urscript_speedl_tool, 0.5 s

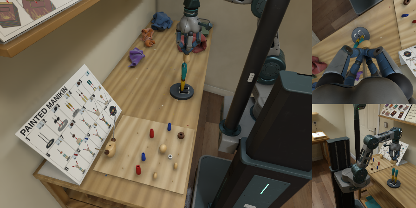R 146 465 879, 1 100 0, -100 1 -4, 0, tips 0 -11 156, 9 0 157, 0 8 158, -10 0 157. Base. Camera 758, 0 68 73, 100 0 0

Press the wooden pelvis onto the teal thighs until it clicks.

speedl(in_tool([-0.056, -0.006, 0.032, -0.01, 0.00, 0.18]), a=5)
rq_move(255)
set_thumb([0.000, 0.000, 0.000])
set_index([0.000, 0.000, 0.000])
set_middle([0.000, 0.000, 0.000])
set_ring([0.000, 0.000, 0.000])
set_base([0.000, 0.000, 0.000])
